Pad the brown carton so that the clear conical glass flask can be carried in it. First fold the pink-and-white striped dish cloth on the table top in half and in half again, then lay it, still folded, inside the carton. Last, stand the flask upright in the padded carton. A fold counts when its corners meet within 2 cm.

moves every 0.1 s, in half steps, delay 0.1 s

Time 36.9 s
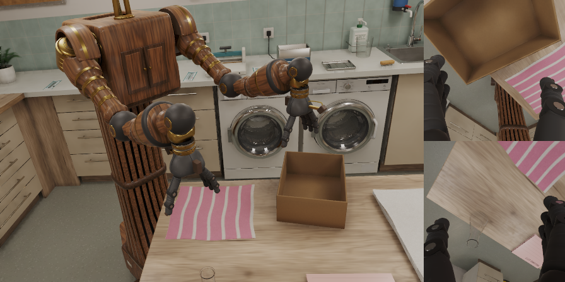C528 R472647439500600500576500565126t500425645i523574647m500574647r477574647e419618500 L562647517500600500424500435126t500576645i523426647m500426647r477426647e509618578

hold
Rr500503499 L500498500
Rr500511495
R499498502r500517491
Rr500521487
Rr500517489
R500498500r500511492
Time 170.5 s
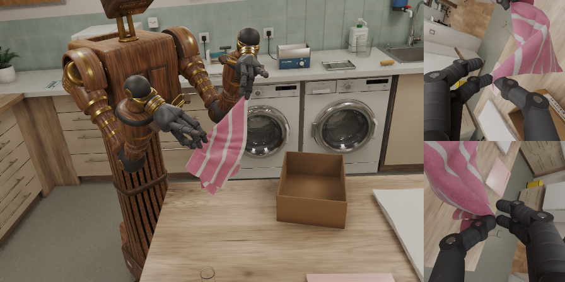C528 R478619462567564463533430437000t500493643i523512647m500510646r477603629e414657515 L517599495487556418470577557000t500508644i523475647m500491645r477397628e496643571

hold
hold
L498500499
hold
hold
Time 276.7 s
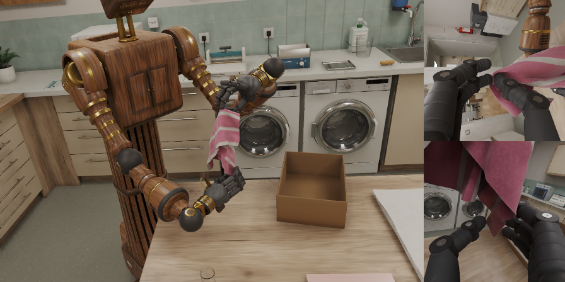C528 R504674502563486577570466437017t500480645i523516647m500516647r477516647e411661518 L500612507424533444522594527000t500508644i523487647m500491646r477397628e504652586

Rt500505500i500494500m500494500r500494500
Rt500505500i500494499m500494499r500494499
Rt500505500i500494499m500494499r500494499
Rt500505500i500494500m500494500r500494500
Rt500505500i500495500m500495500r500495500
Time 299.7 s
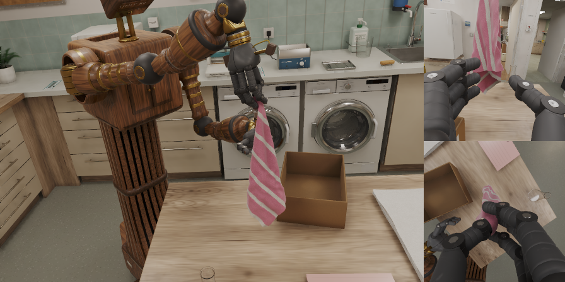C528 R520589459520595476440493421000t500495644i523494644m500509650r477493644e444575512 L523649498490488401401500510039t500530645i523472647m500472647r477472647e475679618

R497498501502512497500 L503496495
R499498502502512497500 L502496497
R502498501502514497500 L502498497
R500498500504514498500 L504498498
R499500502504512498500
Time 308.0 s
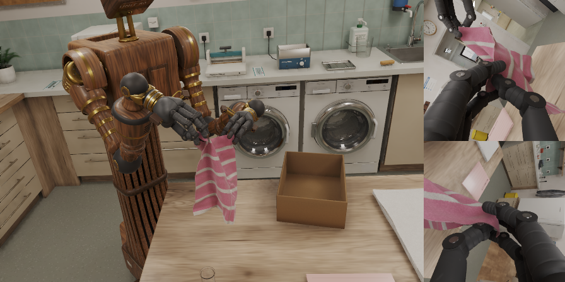C528 R478611455578546457535412469000t500495644i523494644m500510650r477493644e404659510 L501634500453503412467592521000t500505644i523506643m500490650r477504643e479675608

R424544511473490479500 L465488528487512474500
R426542515475494479500 L463490531486512476500
R428540516480498479500 L461492530488512477500
R431538519484500479500 L465494528490512478500
R433536519489500479500 L471494525491510481500
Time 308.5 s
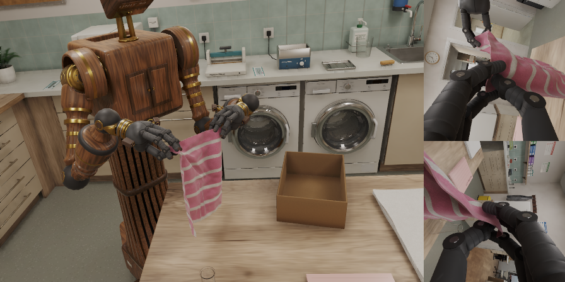C528 R458622459586520453518402491000t500496644i523494644m500510650r477493644e350667513 L490632509444505417492599512000t500504644i523506643m500489650r477504643e476677610

R440532516490502482500 L477494519492508486500
R448528513491502483500 L483496513495506492500
R455524513493502484500 L487496511497504494500
R462520513493502489500 L489498510497504494500
R471516511493502491500 L493498508497504494500
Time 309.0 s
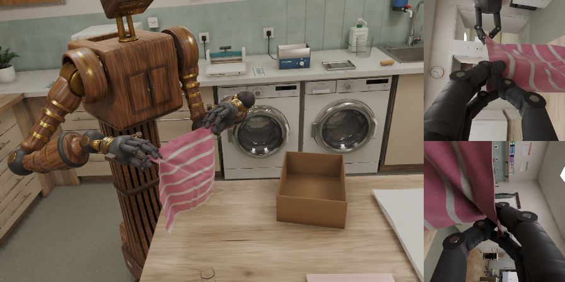C528 R445629463587505451505400497000t500496644i523494644m500510650r477493644e317651515 L486631512441507420502600507000t500504644i523506643m500489650r477504643e474677611

R477512507496500491500 L494498506
R488506505
hold
hold
hold
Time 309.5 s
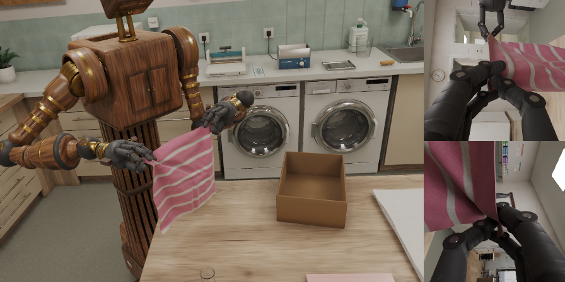C528 R441631464587500451500400500000t500496644i523494644m500510650r477493644e308641515 L485631513440507420504600506000t500504644i523506643m500489650r477504643e473677611

L500500500498500499500
hold
L499498502
hold
hold
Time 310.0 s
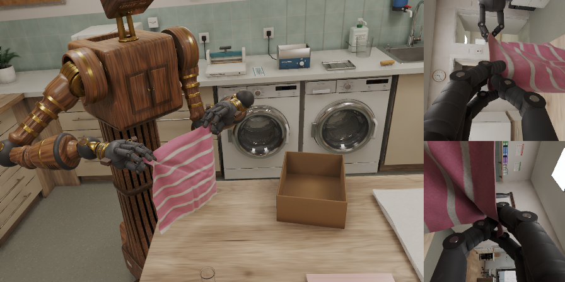C528 R441631464587500451500400500000t500496644i523494644m500510650r477493644e308641515 L485631513440507420504600506000t500504644i523506643m500489650r477504643e473677611

hold
R506514494 L509514493
R513526487501500503500 L514526488503500499500
R519528483502500504500 L519530483504498498500
R527528479503500506500 L527528479505496496500
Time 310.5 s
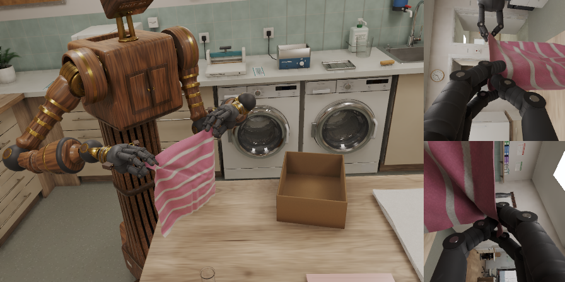C528 R443636462587502451501400499000t500496644i523494644m500510650r477493644e314652521 L487636511440509420505600507000t500504644i523506643m500489650r477504643e474677611

R532526473504500509500 L531526474508494495500
R537524469506500513500 L536524470509492493500
R542522464509500517500 L542522464511492493500
R546522462509500517500 L546522462514490492500
R547524460509498517500 L546524462515490490500
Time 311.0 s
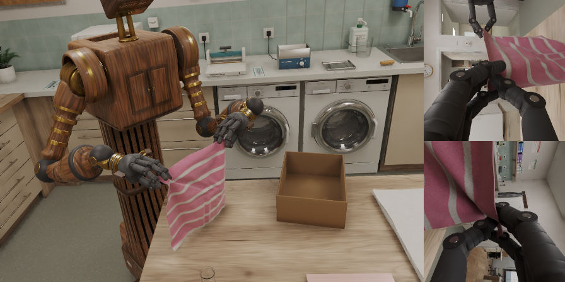C528 R454643452586515451513401493000t500496644i523494644m500510650r477493644e338669524 L498643502447520418510598517000t500504644i523506643m500489650r477504643e480674605

R544526461509498517500 L544526461512492491500
R543526463508500514500 L541526462512492491500
R543526463506502513500 L542528464514490492500
R543528463506500513500 L542528464513492494500
R543528463508500514500 L543530463511492493500
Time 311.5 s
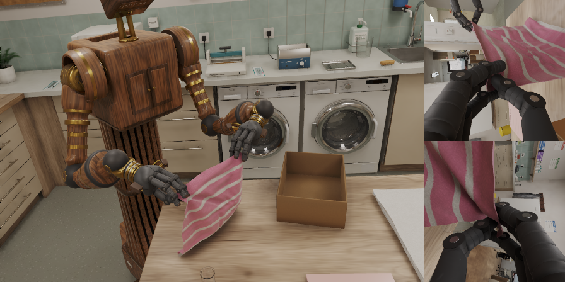C528 R467651442583530454526405486000t500496644i523494644m500510650r477493644e362673520 L511651491455534417516594530000t500504644i523506643m500489650r477504643e487669597

R543530463508500514500 L543530463511492493500
R543530463507500511500 L542530464513492494500
R543530463506502510500 L542530464513492494500
R540530463505502512500 L540530463511492493500
R542530464506500510500 L540530463510492494500
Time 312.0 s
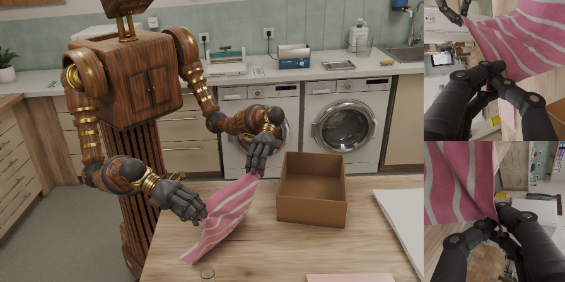C528 R479660431579542456537409480000t500496644i523494644m500510650r477493644e381670516 L523660480463546419519589542000t500504644i523506643m500489650r477504643e492662589

R542532464506500510500 L540532463512492495500
R540532463506500510500 L540532463512492495500
R540532463506500510500 L542532464510492494500
R542532464506500510500 L542532464510492494500
R539530470506502510500 L537530469509494496500
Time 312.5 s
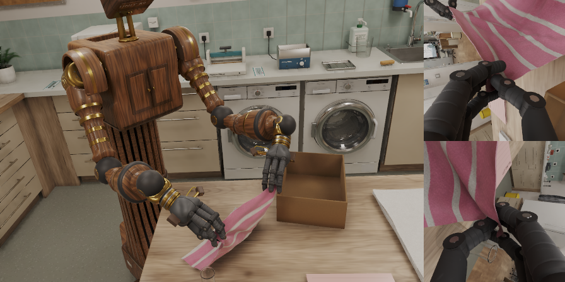C528 R490669421575551458545414475000t500496644i523494644m500510650r477493644e393665511 L533669471469554422519584551000t500504644i523506643m500489650r477504643e497654583

R529524475505502508500 L529524475508494495500
R518514485502500504500 L518514485505496496500
R506504494 L506504494
R498498499
hold
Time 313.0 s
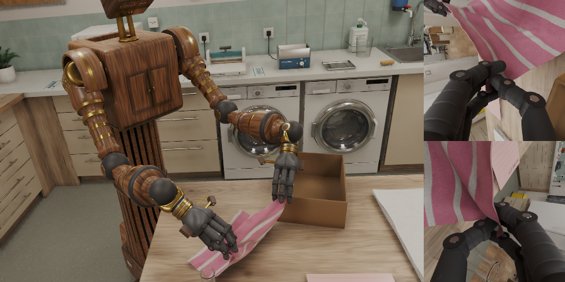C528 R495674417573556460549417473000t500496644i523494644m500510650r477493644e401658506 L539674466473559424520581555000t500504644i523506643m500489650r477504643e502646577

hold
hold
L500498500
hold
L499498502502500501500
R490510508501506503500 L490510508515500495500
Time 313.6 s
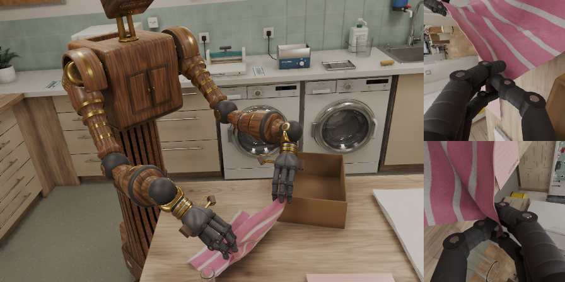C528 R495674416573556460549417473000t500496644i523494644m500510650r477493644e401658506 L539674466473559424520581555000t500504644i523506643m500489650r477504643e502646577

R480526518503512506500 L479524516532500489500
R472532528505512508500 L469528521535500488500
R466526531504508505500 L464522525531500491500
R465522532501504503500 L463522531
R464522534 L464522534500500500500
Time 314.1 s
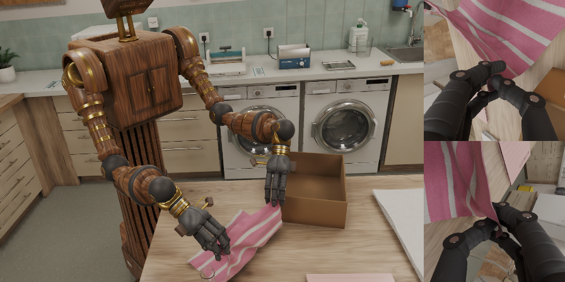C528 R488681422566560456550420466000t500496644i523494644m500510650r477493644e396666514 L532680471479578441525563574000t500504644i523506643m500489650r477504643e494649575

R464522534 L463524536494500503500
R465522532 L464522534492502505500
R464526530 L463524531492504505500
R465528528 L464528530495504504500
R469524526 L469526526495504504500
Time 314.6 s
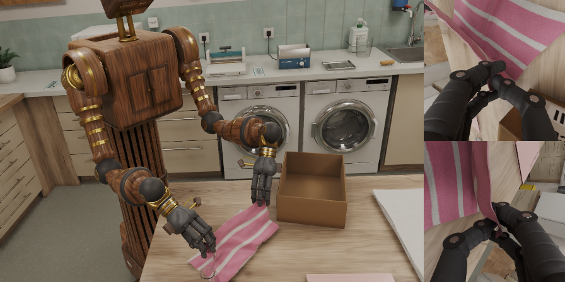C528 R478688432566560455550420467000t500496644i523494644m500510650r477493644e385673523 L522687481476574437524567570000t500504644i523506643m500489650r477504643e484662585

R475520522 L476520521
R485512514 L486512515499502502500
hold
hold
hold
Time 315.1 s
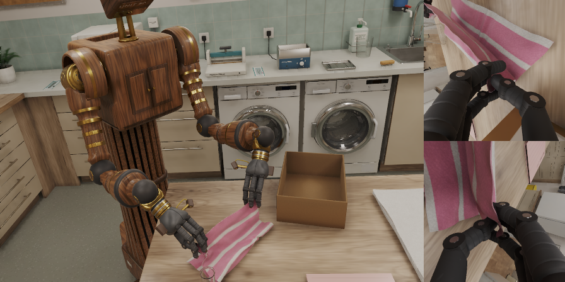C528 R474691436566560455550420467000t500496644i523494644m500510650r477493644e381675526 L517691485473572436525569568000t500504644i523506643m500489650r477504643e481665588

hold
hold
hold
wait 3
R497506505506502506500 L494506506501506498500
R492514509509504512500 L489514514504514498500
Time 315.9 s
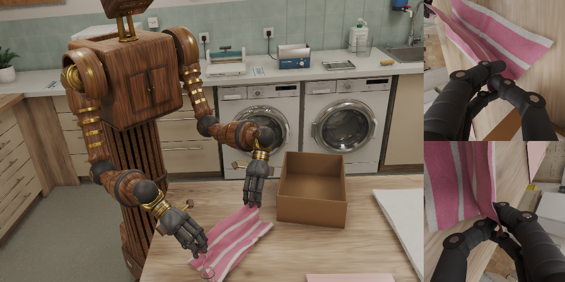C528 R474692435566561455551421466000t500496644i523494644m500510650r477493644e381675526 L517691485473573437525569568000t500504644i523506643m500489650r477504643e481665588

R489518514513504517500 L486520520506518497500
R488522516517502522500 L485522521508520495500
R488524516516504524500 L483524520508522495500
R488524516515504523500 L484524519506520494500
R488522512514502520500 L486522515505518496500
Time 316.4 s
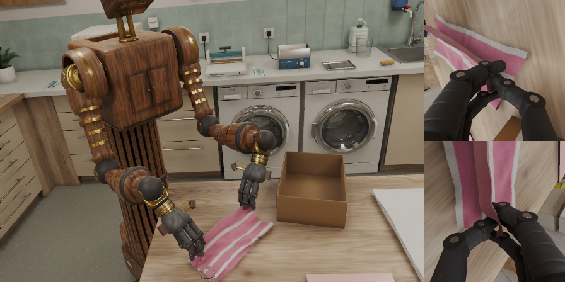C528 R470699440549579464563439453000t500496644i523494644m500510650r477493644e387674525 L513698491465578448542563566000t500504644i523506643m500489650r477504643e481665589

R489520510511502516500 L487520513505516496500
R490518508509502512500 L490518508505512496500
R494512506507502511500 L491516507505510496500
R496506502 L495508504502506497500
L499502502501502498500
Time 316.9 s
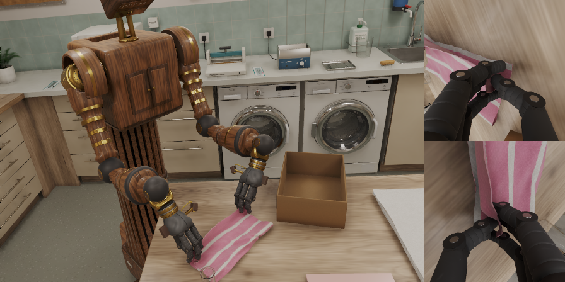C528 R468703442540587470569450448000t500496644i523494644m500510650r477493644e391672524 L510703493462581455551559563000t500504644i523506643m500489650r477504643e481665588

hold
hold
R509488493 L509488493
R518478485 L517478487
R523474481 L521474484
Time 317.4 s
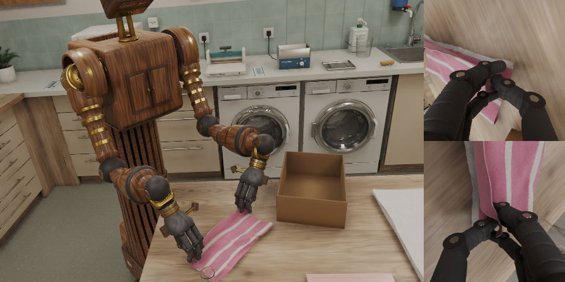C528 R470701441540587470569450448000t500496644i523494644m500510650r477493644e393671522 L512701491463581455551559563000t500504644i523506643m500489650r477504643e483663586

R523474481 L521474484
R521472480 L519472483
R520472482 L518474485
R518474485 L515476486
R514480488 L513480489
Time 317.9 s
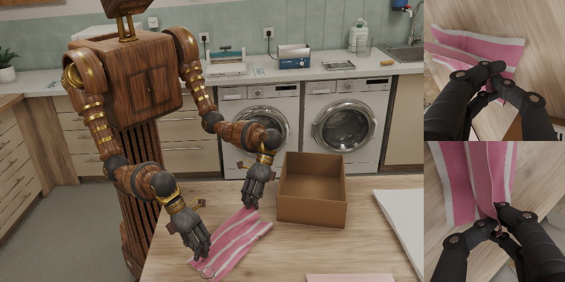C528 R475694435540587470569450447000t500496644i523494644m500510650r477493644e399666517 L517694487463581455551559563000t500504644i523506643m500489650r477504643e488658582

R510488492 L508488495
hold
hold
hold
R506482494 L508482495
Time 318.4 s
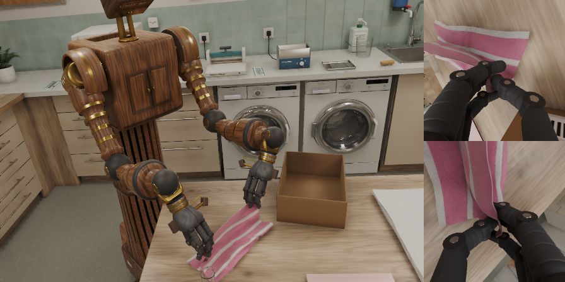C528 R477692434540587470569450447000t500496644i523494644m500510650r477493644e401665515 L518693486463581455551559563000t500504644i523506643m500489650r477504643e489657581

R515466486 L513466489
R522460483 L518460485
R523464481 L522462483
R525466478 L523464481
R526470476 L523468481
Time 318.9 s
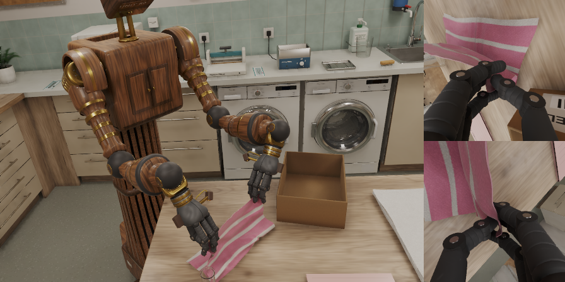C528 R483683429540587470569450447000t500496643i523494644m500510650r477493644e407658510 L523683482463581455551559563000t500504644i523506643m500489650r477504643e495649576

R526476476 L524474479
R524480479 L523480481
R514488488 L513488489
hold
hold
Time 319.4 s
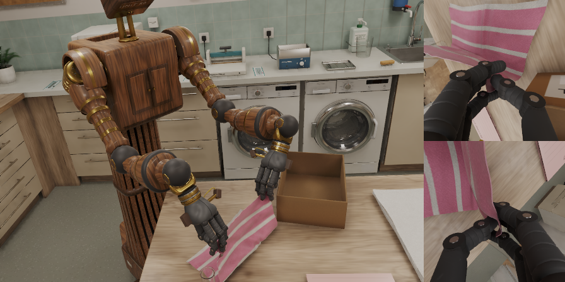C528 R488679425540587470569450447000t500496644i523494644m500510650r477493644e411652506 L528679478462581455551559563000t500504644i523506643m500489650r477504643e499642573

R499498502
hold
hold
hold
R490510508 L490510508
R481520517 L481520517
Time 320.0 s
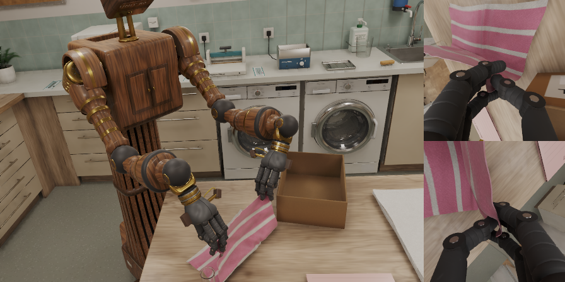C528 R488679425540587470569450447000t500496643i523494644m500510650r477493644e411652506 L527679478463581455551559563000t500504644i523506643m500489650r477504643e499643573

R476524521 L478524522
R477524519 L479524520
R478526517 L480526518
R481526517 L481526517
R482526515 L482526515
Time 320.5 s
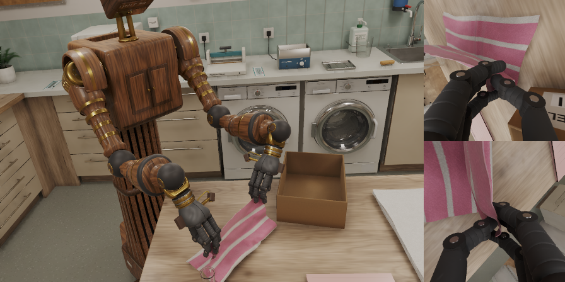C528 R482686430540587469569450448000t500496643i523494644m500510650r477493644e406659511 L522685483463581455551559563000t500504644i523506643m500489650r477504643e493651577

R483526513 L485524514
R486524512 L485524514
R486526512 L485524514
R486526512 L487526513
R486524512 L487526513
